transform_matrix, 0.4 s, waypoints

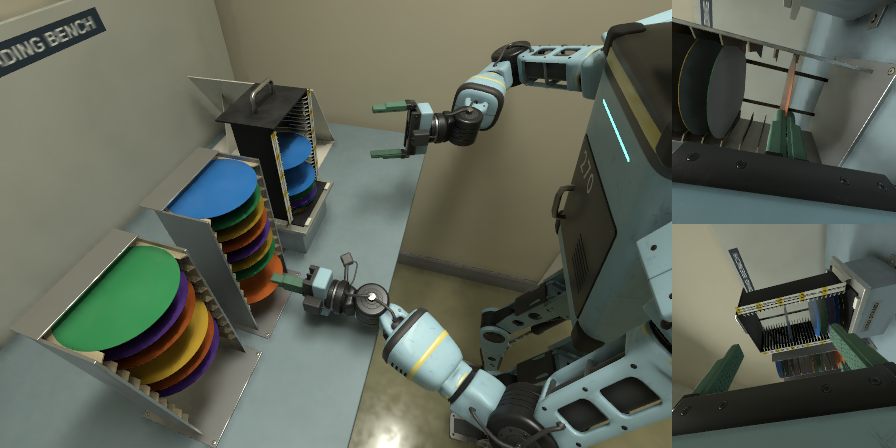R 505 -141 260, 93 37 0, 0 -1 -100, 110. L 632 206 91, 100 0 0, 0 0 -100, 0. Base. Camera 361 543 694, 24 -64 -73, -95 -31 -4
right matrix: 0.370 0.000 0.929 0.505 -0.929 -0.005 0.370 -0.141 0.005 -1.000 -0.002 0.260; gripper: 0.110
left matrix: -0.005 0.000 1.000 0.632 -1.000 0.000 -0.005 0.206 0.000 -1.000 0.000 0.091; gripper: 0.000
base: 0.000 0.000 0.000

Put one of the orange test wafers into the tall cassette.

left matrix: -0.001 0.000 1.000 0.490 -1.000 0.000 -0.001 0.199 0.000 -1.000 0.000 0.093
